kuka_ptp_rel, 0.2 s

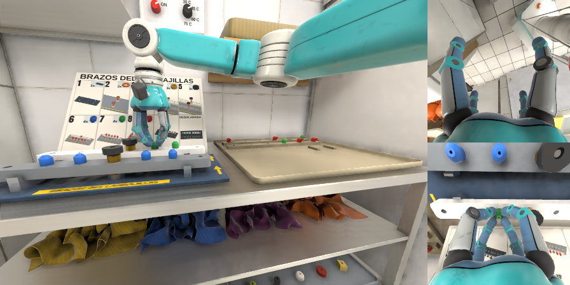R joints 89 39 -65 80 91 -97 38, 525 -127 64, 0 0 -100, 92 38 0, 16, tips 0 -15 123, 15 0 123, 0 14 124, -14 0 123. L joints 82 101 -55 136 -64 93 -33, 296 341 126, -1 0 -100, 0 -100 0, 126, tips 0 73 123, 73 0 123, 0 -73 123, -73 0 123. Torso joints 367. Base. Head -34 12. Camera 155 -52 132, 81 -55 -20, -56 -83 0

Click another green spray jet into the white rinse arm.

R: GRIP(16.1)
R: SET_index({index_x -1.0, index_y 0.0, index_z 0.3})
R: SET_middle({middle_x 0.0, middle_y 2.0, middle_z -0.4})
